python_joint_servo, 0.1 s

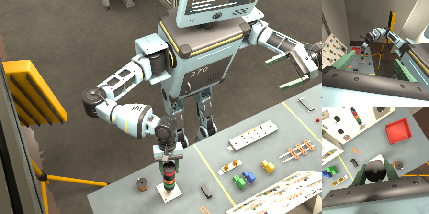R joints 113 74 -97 118 -106 81 63, 457 -401 236, 37 -12 -92, -32 -95 0, 48. L joints 101 20 -37 77 -55 86 -33, 442 25 572, -25 -91 -34, -96 27 -1, 110. Torso joints 501. Base. Camera 918 -649 1376, -54 25 -80, 45 89 -2
right.servo_j([1.977, 1.296, -1.695, 2.055, -1.844, 1.422, 1.105])
right.gripper.move(0.048)
left.servo_j([1.761, 0.347, -0.654, 1.350, -0.967, 1.498, -0.575])
left.gripper.move(0.110)
torso.move(0.501)
base.move(0.000, 0.000, 0.000)

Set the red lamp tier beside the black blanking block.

right.servo_j([2.010, 1.289, -1.660, 2.043, -1.802, 1.475, 1.085])
right.gripper.move(0.038)
